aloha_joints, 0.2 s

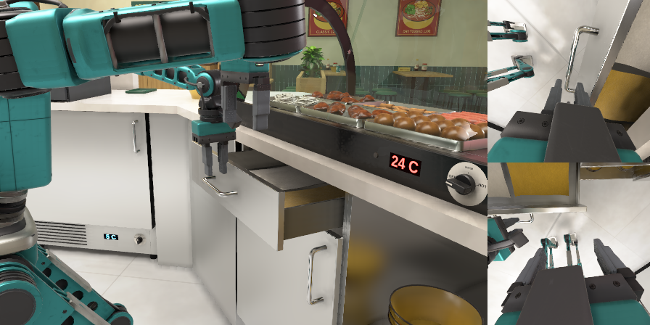R joints 98 39 -85 103 -82 98 -116, 439 -150 922, 0 0 -100, 0 -100 0, 94. L joints 89 15 -102 84 -91 77 -30, 478 25 772, 3 0 -100, 99 -16 3, 28. Torso joints 81. Camera -16 -797 1053, 55 79 -27, 82 -57 0
[1.553, 0.267, -1.772, 1.467, -1.596, 1.350, -0.522, 0.29, 1.714, 0.688, -1.491, 1.792, -1.424, 1.712, -2.022, 1.00, 0.081]

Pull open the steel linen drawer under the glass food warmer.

[1.503, 0.255, -1.799, 1.440, -1.637, 1.304, -0.524, 0.29, 1.714, 0.688, -1.491, 1.793, -1.424, 1.712, -2.022, 1.00, 0.081]
